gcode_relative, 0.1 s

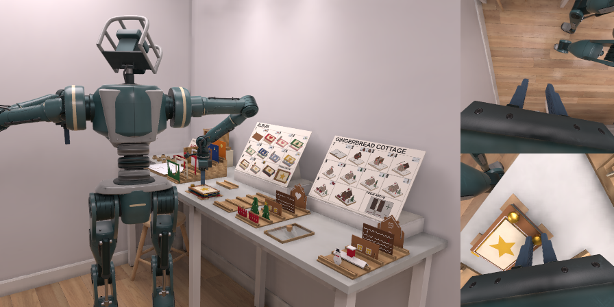R 201 -373 44, 0 0 -100, 96 -27 0, 18. L 304 260 262, -1 -1 -100, -100 -6 1, 36. Base. Camera -1595 184 574, 91 -36 -20, -36 -93 3

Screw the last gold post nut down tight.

T1 G91 G1 X0.0 Y0.0 Z0.0 A0.0 B0.0 C0.0 S14.8
